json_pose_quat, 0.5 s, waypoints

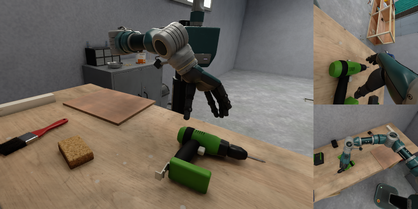R 643 -161 124, 47 3 -88, -32 94 -14, 96, tips 15 -12 123, 21 106 124, 4 106 125, -13 107 122, -28 104 102. Camera 1048 -353 337, -91 13 -40, 13 99 3
{"arm": {"position": [0.643, -0.161, 0.124], "rotation": [0.240, -0.172, 0.955, -0.029], "gripper": 0.096, "thumb": [0.015, -0.012, 0.123], "index": [0.021, 0.106, 0.124], "middle": [0.004, 0.106, 0.125], "ring": [-0.013, 0.107, 0.122], "little": [-0.028, 0.104, 0.102]}}

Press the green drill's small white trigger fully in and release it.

{"arm": {"position": [0.659, -0.178, 0.111], "rotation": [0.098, 0.098, 0.990, -0.020]}}
